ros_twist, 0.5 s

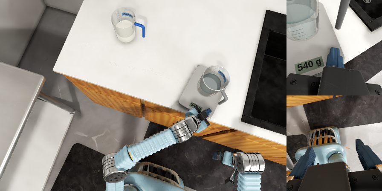R 424 -202 933, 0 0 -100, 0 -100 0, 94. L 598 -66 954, 61 -48 -62, -62 -78 0, 0. Camera 358 150 1950, 22 8 -97, 31 -95 -1

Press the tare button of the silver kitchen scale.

right_twist: {linear: {x: -0.001, y: 0.000, z: 0.000}, angular: {x: 0.00, y: 0.00, z: 0.00}}
right_gripper: {position: 0.094}
left_twist: {linear: {x: -0.004, y: 0.001, z: 0.006}, angular: {x: 0.00, y: 0.00, z: 0.00}}
left_gripper: {position: 0.000}
